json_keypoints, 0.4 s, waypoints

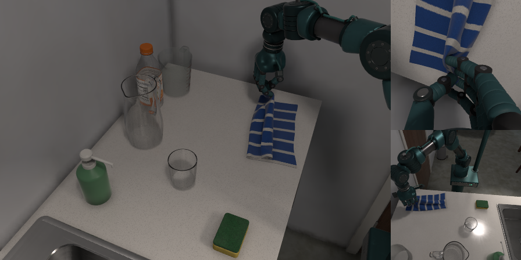R 563 -368 95, 0 0 -100, 87 50 0, 0, tips 0 -7 144, 35 -8 142, 12 5 147, -12 5 147, -35 -9 142. Camera 393 620 818, 29 -67 -69, -92 -40 0
{"arm": {"points": [563.1, -367.7, 215.4, 554.2, -372.9, 95.4, 571.6, -363.0, 95.4], "thumb": [0.0, -7.0, 143.7], "index": [34.5, -8.2, 142.3], "middle": [11.5, 5.2, 147.5], "ring": [-11.5, 4.6, 147.2], "little": [-34.5, -9.1, 142.4]}}

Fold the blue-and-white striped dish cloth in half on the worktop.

{"arm": {"points": [521.4, -396.9, 175.4, 511.4, -399.4, 55.4, 530.7, -394.4, 55.4], "thumb": [0.0, 13.5, 131.2], "index": [34.5, -8.5, 142.1], "middle": [11.5, -7.3, 141.7], "ring": [-11.5, -7.1, 141.7], "little": [-34.5, -9.2, 141.5]}}
